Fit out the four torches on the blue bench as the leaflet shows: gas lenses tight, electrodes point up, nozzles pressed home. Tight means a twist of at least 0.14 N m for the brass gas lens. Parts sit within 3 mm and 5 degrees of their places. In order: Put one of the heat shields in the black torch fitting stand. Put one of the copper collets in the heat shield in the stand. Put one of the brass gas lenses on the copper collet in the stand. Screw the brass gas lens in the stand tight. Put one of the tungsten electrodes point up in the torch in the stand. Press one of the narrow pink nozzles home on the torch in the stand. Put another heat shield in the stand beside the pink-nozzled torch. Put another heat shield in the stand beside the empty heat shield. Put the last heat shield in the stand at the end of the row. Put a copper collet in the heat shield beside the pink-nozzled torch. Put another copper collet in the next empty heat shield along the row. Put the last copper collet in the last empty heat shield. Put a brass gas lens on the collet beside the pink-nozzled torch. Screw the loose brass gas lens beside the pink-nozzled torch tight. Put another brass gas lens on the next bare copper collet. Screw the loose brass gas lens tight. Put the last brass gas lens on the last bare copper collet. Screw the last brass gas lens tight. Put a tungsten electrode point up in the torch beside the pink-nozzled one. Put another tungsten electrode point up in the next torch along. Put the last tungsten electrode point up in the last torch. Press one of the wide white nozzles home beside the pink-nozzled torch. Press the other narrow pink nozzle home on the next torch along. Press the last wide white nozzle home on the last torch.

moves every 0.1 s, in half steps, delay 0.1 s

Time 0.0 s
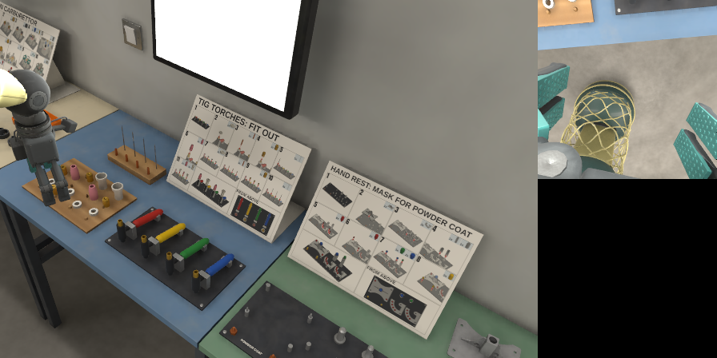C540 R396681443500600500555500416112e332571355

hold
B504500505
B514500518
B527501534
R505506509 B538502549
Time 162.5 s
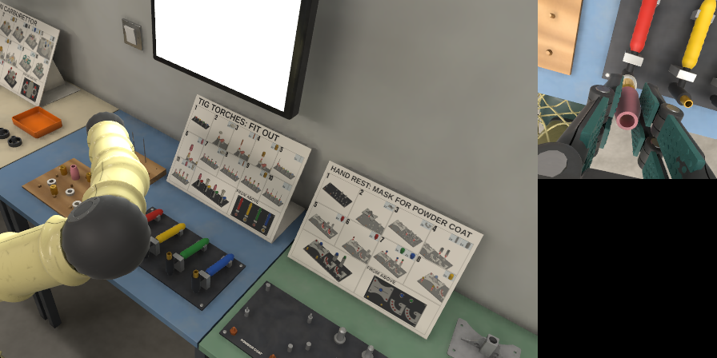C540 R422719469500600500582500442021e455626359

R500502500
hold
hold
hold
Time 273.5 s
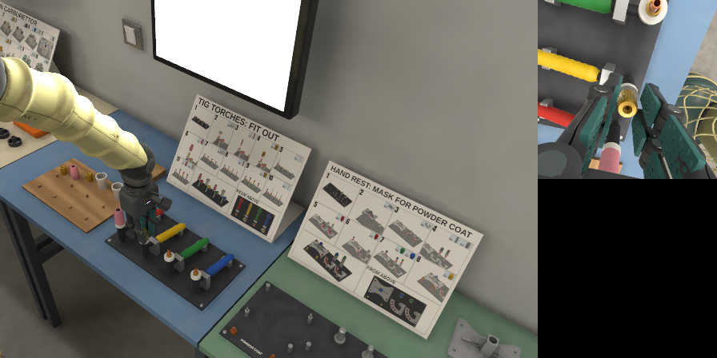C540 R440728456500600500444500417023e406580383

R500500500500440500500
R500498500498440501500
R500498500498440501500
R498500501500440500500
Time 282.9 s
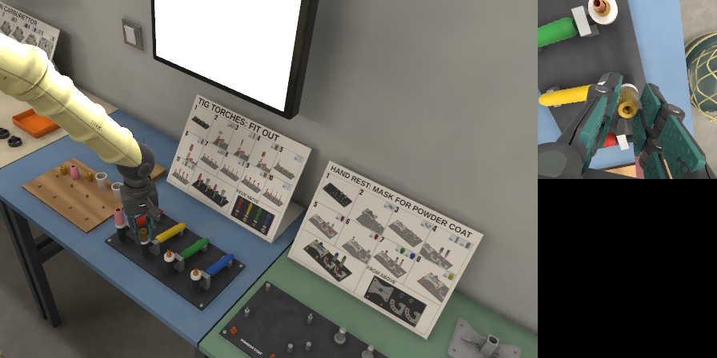C540 R440728456500600500411500455023e387576405

R500498500500440500500
R498500501500440500500
R498500501500440500500
R498500501498440501500
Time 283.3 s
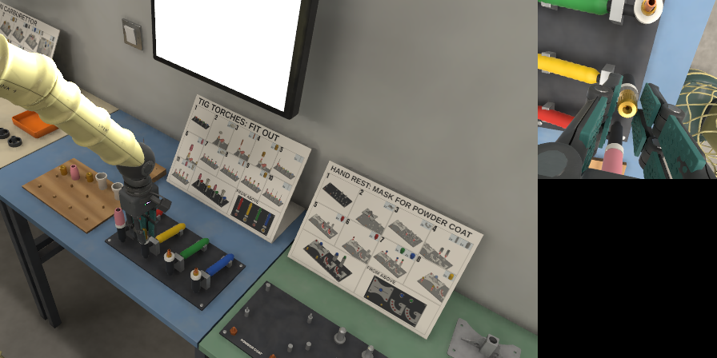C540 R440728456500600500440500420023e394577396

R500500500498440501500
R500500500500440500500
R498500501500440500500
R497500499500440500500
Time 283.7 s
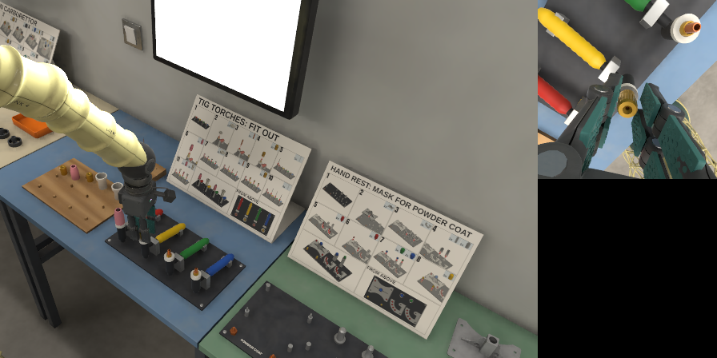C540 R440728456500600500483500401023e402579388

R500498500500440500500
R500498500500440500500
R500500500500440500500
R498500501500440500500
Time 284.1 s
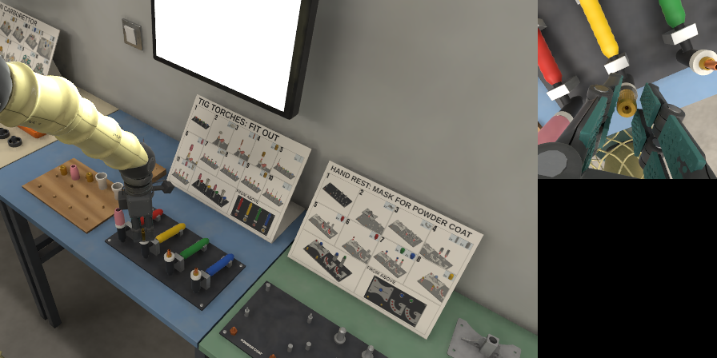C540 R440728456500600499529499404023e410582380

R500500500500442500500
R500500500500450500500
R500500500500474500500
hold
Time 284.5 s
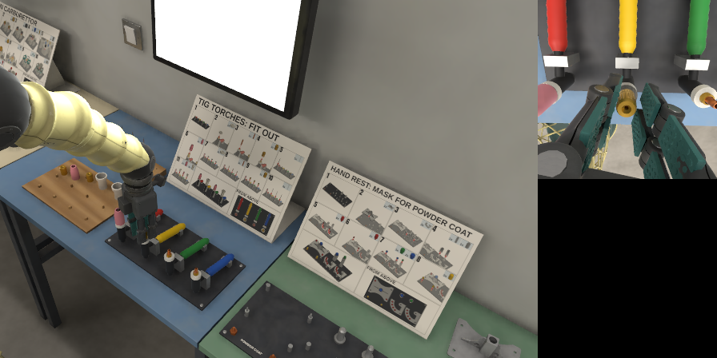C540 R441728456500600500566500425023e417586373

R497498503
R496498501500500500500
hold
hold
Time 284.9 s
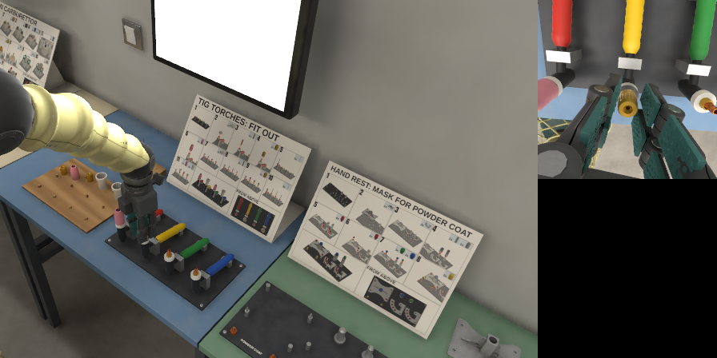C540 R440728456500600499569500428023e418587373

hold
R499500503500500500477
hold
R500500500
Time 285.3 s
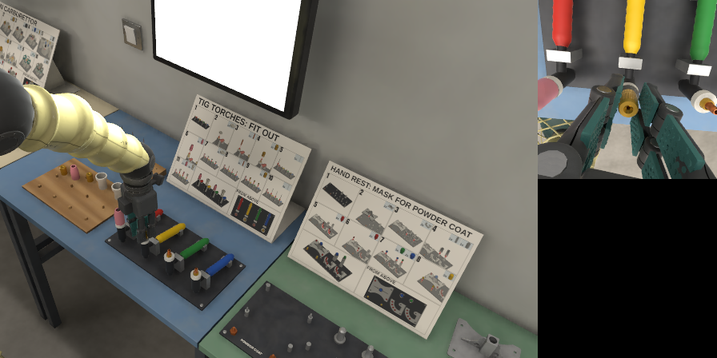C540 R440728456500600499569500428015e418587373

hold
hold
hold
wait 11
R500498500500510500500
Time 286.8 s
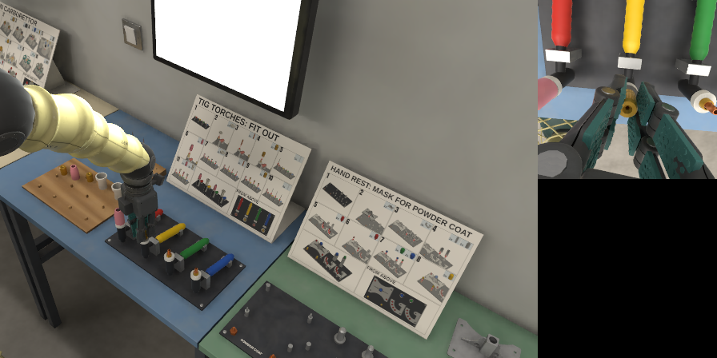C540 R440728456500600499569500428014e418587373

R500500500500536500500
R498500501500556500500
R498500501500562500500
R498500501500564500500
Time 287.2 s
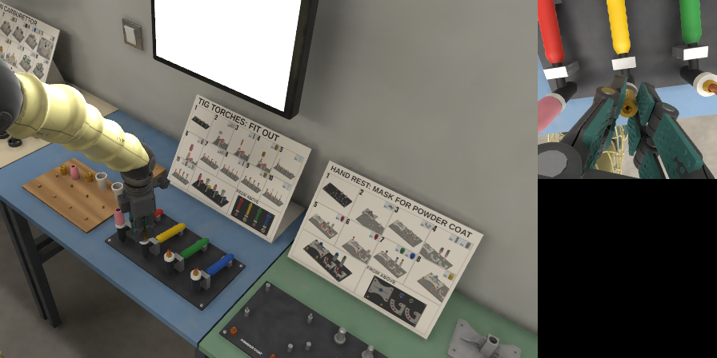C540 R440728456500600500545500411014e413584377

R500500500500564500500
R500500500500564500500
R498498501500566500500
R498498501500566500500
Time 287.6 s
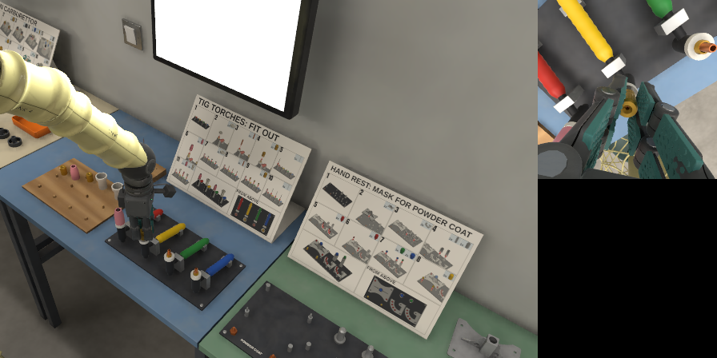C540 R440728456499600500497500400014e403579387

R498498501498568501500
R498498501498568501500
R498498501499568498500
R498498501499570498500
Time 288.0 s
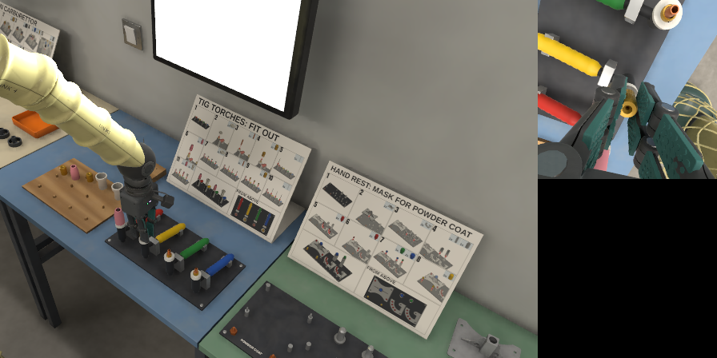C540 R440728456499600501447500415014e393576398

R498498501498570501500
R498498501498570501500
R498498501500568500500
R498498501500570500500
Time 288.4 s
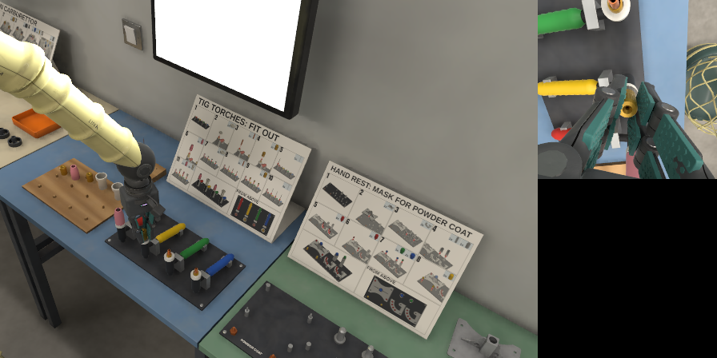C540 R440728456499600501411500454014e383576409

R498498501498568501500
R498498501498566501500
R498500501498566501500
R498500501498564501500
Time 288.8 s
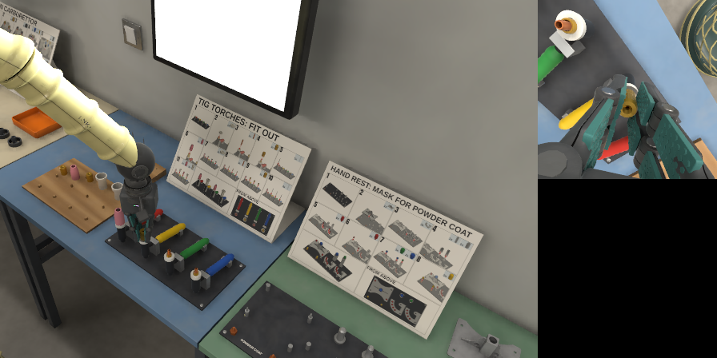C540 R440728456500600501400500505014e374577420

R498500501498564501500
R498498501498564501500
R498498501498564501500
R498498501498562501500
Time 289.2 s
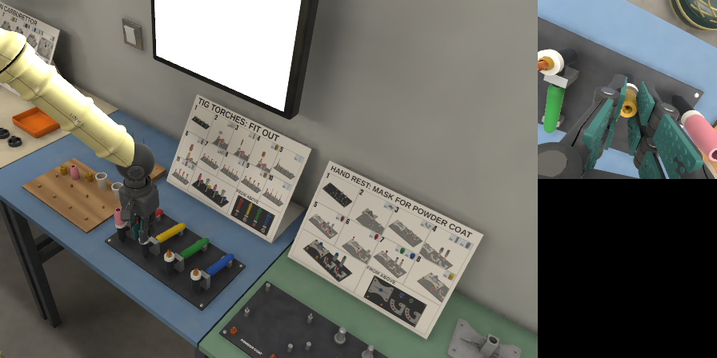C540 R440728456500600501415500552014e365580431

R498498501500544500500
R498498501500518500500
hold
hold
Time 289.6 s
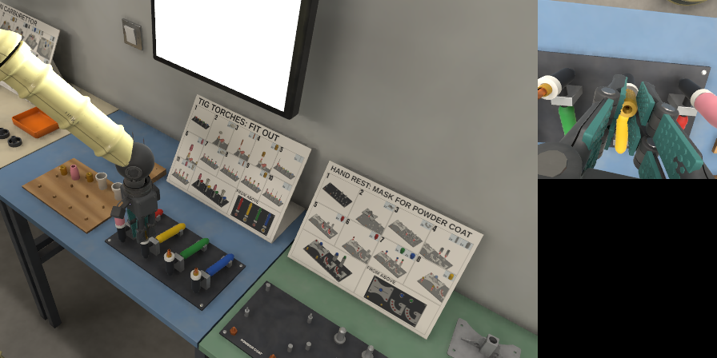C540 R440728456500600501432500573014e359583439

R498500501500500500514
R498500501500500500510
hold
hold
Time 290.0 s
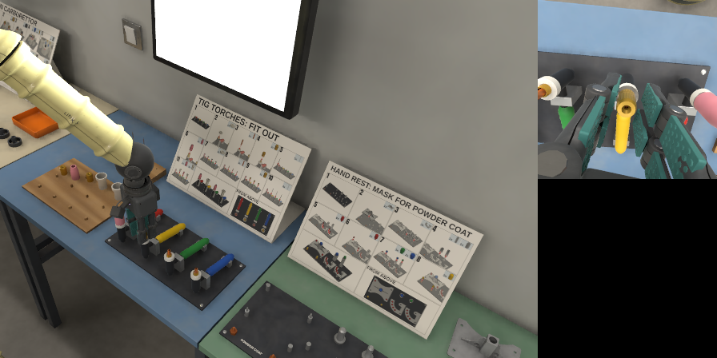C540 R440728456500600501432500573028e359583439

hold
hold
R500498500
hold
hold
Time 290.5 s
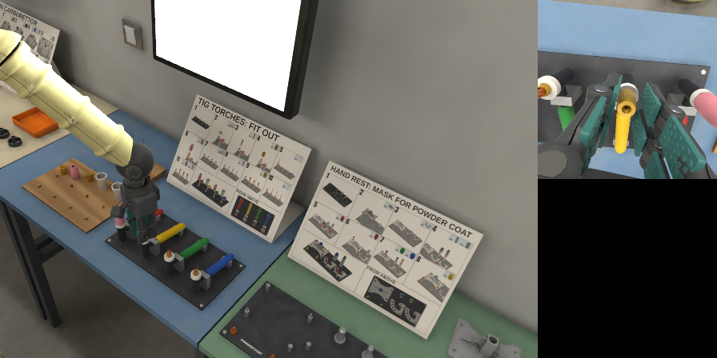C540 R440728456500600501432500573024e359583439

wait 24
Re510494488
Re527484464
Re540478448
Re543478445
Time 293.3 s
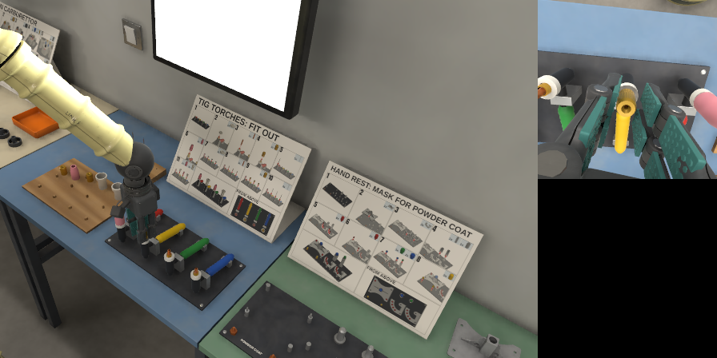C540 R440728456500600501432500573024e361582435

Re541482446
Re542484447
Re542486447
Re541490450
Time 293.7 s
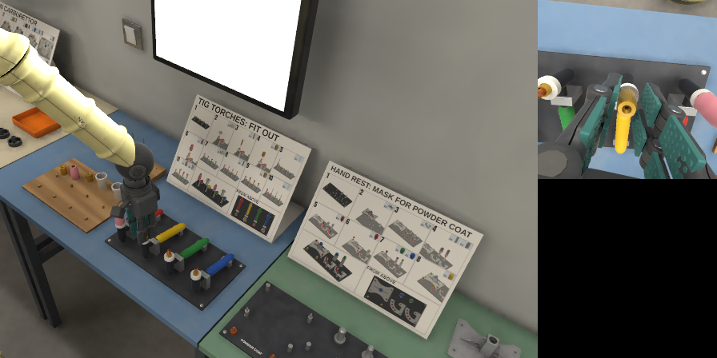C540 R440728456500600501432500573024e370578423

Re538492453
hold
hold
hold
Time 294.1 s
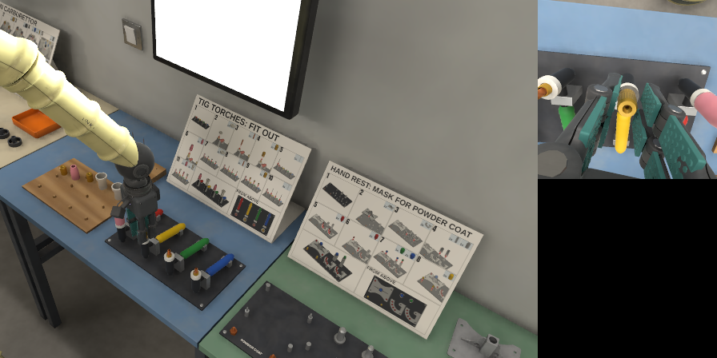C540 R440728456500600501432500573024e378576415

hold
hold
R500500500500498500500
R500500500500480500500
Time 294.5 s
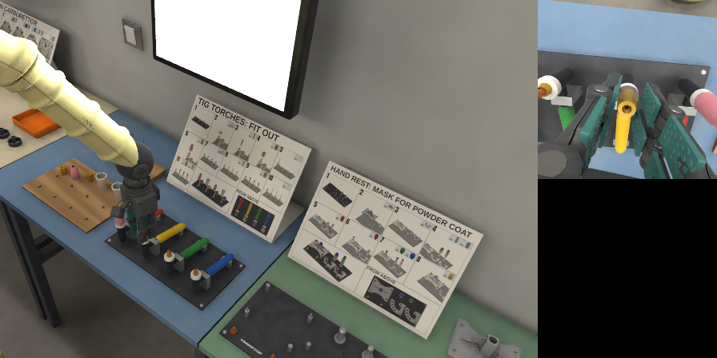C540 R440728456500600501432500573024e378576415

R500500500500454500500
R500498500500442500500
R499500498500440500500
R498500501500440500500
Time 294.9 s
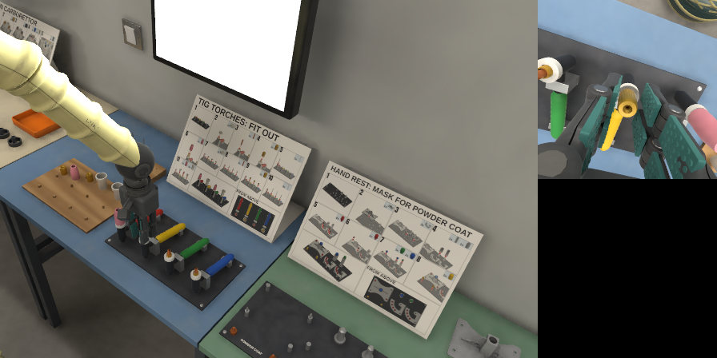C540 R441728456500600501414500551024e382575410

R500500500500440500500
R500500500500440500500
R500498500500440500500
R498498501500440500500
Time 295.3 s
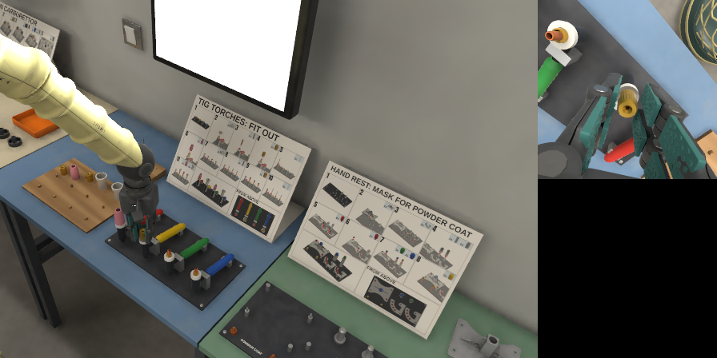C540 R440728456500600501400500507024e389576402

R498500501500440500500
R500500500500440500500
R500500500500440500500
R498500501500440500500
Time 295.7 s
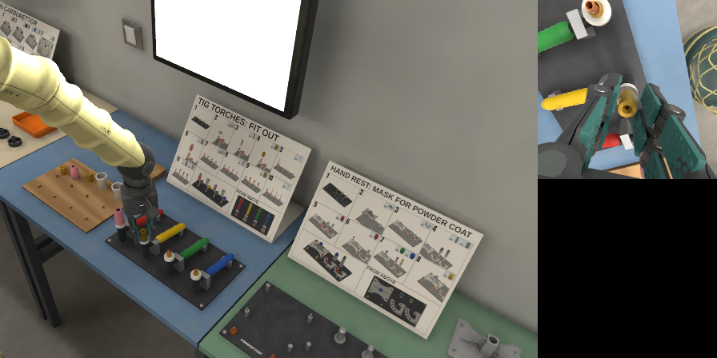C540 R440728456500600501408500461024e397577394

R498500501498440501500
R498500501500440500500
R500500500500440500500
R499498498500440500500
